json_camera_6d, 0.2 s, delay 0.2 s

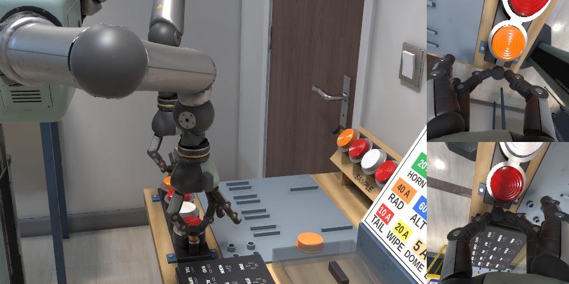R -38 166 1127, -1 93 37, 83 -20 51, 20, tips 0 -20 145, 23 78 145, 0 18 146, -23 87 141. L -102 56 1404, -1 93 37, -90 16 -41, 20, tips 0 20 145, 23 -78 145, 0 -17 147, -23 -77 145. Base. Camera 646, 1 -93 -37
{"right": {"position": [-0.038, 0.166, 1.127], "rotation": [-0.551, -0.312, 0.774, 0.834, -0.197, 0.514], "gripper": 0.020, "thumb": [0.000, -0.020, 0.145], "index": [0.023, 0.078, 0.145], "middle": [0.000, 0.018, 0.146], "ring": [-0.023, 0.087, 0.141]}, "left": {"position": [-0.102, 0.056, 1.404], "rotation": [0.442, 0.336, -0.831, -0.897, 0.160, -0.412], "gripper": 0.020, "thumb": [0.000, 0.020, 0.145], "index": [0.023, -0.078, 0.145], "middle": [0.000, -0.017, 0.147], "ring": [-0.023, -0.077, 0.145]}, "base": [0.000, 0.000, 0.000]}

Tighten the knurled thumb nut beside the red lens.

{"right": {"position": [-0.038, 0.166, 1.127], "rotation": [0.093, -0.369, 0.925, 0.996, 0.044, -0.083], "gripper": 0.005, "thumb": [0.000, -0.012, 0.142], "index": [0.023, 0.078, 0.145], "middle": [0.000, 0.005, 0.142], "ring": [-0.023, 0.089, 0.140]}, "left": {"position": [-0.102, 0.054, 1.403], "rotation": [-0.227, 0.358, -0.905, -0.974, -0.091, 0.208], "gripper": 0.005, "thumb": [0.000, 0.011, 0.142], "index": [0.023, -0.078, 0.145], "middle": [0.000, -0.003, 0.142], "ring": [-0.023, -0.077, 0.145]}, "base": [0.000, 0.000, 0.000]}
